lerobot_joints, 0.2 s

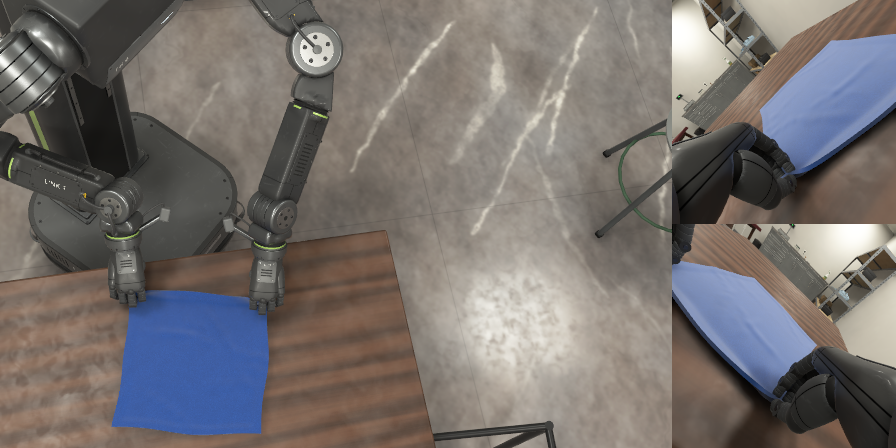R joints -34 12 -8 127 -35 -72 68, 298 -283 18, 8 -9 -99, 67 -74 12, 1, tips 14 35 102, 18 49 104, 3 49 104, -10 46 103, -23 48 92. L joints 67 -2 -115 65 -138 21 -133, 487 -163 18, 5 -9 -99, -53 84 -10, 0, tips 13 -36 102, 18 -49 104, 3 -48 105, -10 -46 102, -23 -47 92. Torso joints 733. Camera 730 -595 1597, -12 38 -92, 82 56 12
{"right_j1.pos": -34.3, "right_j2.pos": 12.2, "right_j3.pos": -8.2, "right_j4.pos": 127.0, "right_j5.pos": -34.7, "right_j6.pos": -71.5, "right_j7.pos": 68.1, "right_grip.pos": 1, "right_thumb_x.pos": 13.6, "right_thumb_y.pos": 35.5, "right_thumb_z.pos": 102.1, "right_index_x.pos": 18.0, "right_index_y.pos": 48.7, "right_index_z.pos": 104.0, "right_middle_x.pos": 3.4, "right_middle_y.pos": 48.6, "right_middle_z.pos": 104.0, "right_ring_x.pos": -10.5, "right_ring_y.pos": 46.2, "right_ring_z.pos": 102.6, "right_little_x.pos": -23.5, "right_little_y.pos": 47.6, "right_little_z.pos": 92.0, "left_j1.pos": 67.0, "left_j2.pos": -2.1, "left_j3.pos": -115.4, "left_j4.pos": 64.8, "left_j5.pos": -138.2, "left_j6.pos": 21.4, "left_j7.pos": -133.3, "left_grip.pos": 0, "left_thumb_x.pos": 13.2, "left_thumb_y.pos": -36.2, "left_thumb_z.pos": 101.7, "left_index_x.pos": 17.6, "left_index_y.pos": -49.0, "left_index_z.pos": 104.5, "left_middle_x.pos": 3.4, "left_middle_y.pos": -48.1, "left_middle_z.pos": 104.5, "left_ring_x.pos": -10.4, "left_ring_y.pos": -46.0, "left_ring_z.pos": 102.4, "left_little_x.pos": -22.7, "left_little_y.pos": -47.5, "left_little_z.pos": 92.1, "t1.pos": 732.6}

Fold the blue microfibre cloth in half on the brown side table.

{"right_j1.pos": -37.6, "right_j2.pos": 11.1, "right_j3.pos": -10.4, "right_j4.pos": 131.2, "right_j5.pos": -41.4, "right_j6.pos": -71.7, "right_j7.pos": 69.2, "right_grip.pos": 0, "right_thumb_x.pos": 13.6, "right_thumb_y.pos": 42.4, "right_thumb_z.pos": 100.1, "right_index_x.pos": 17.7, "right_index_y.pos": 44.3, "right_index_z.pos": 102.5, "right_middle_x.pos": 3.4, "right_middle_y.pos": 47.2, "right_middle_z.pos": 103.5, "right_ring_x.pos": -10.5, "right_ring_y.pos": 46.5, "right_ring_z.pos": 102.5, "right_little_x.pos": -23.3, "right_little_y.pos": 47.8, "right_little_z.pos": 92.0, "left_j1.pos": 69.5, "left_j2.pos": 1.8, "left_j3.pos": -113.4, "left_j4.pos": 74.4, "left_j5.pos": -139.7, "left_j6.pos": 28.6, "left_j7.pos": -129.7, "left_grip.pos": 0, "left_thumb_x.pos": 14.3, "left_thumb_y.pos": -42.6, "left_thumb_z.pos": 99.7, "left_index_x.pos": 16.9, "left_index_y.pos": -43.6, "left_index_z.pos": 102.5, "left_middle_x.pos": 3.4, "left_middle_y.pos": -46.0, "left_middle_z.pos": 103.6, "left_ring_x.pos": -10.4, "left_ring_y.pos": -45.5, "left_ring_z.pos": 102.4, "left_little_x.pos": -22.7, "left_little_y.pos": -46.5, "left_little_z.pos": 92.1, "t1.pos": 732.6}
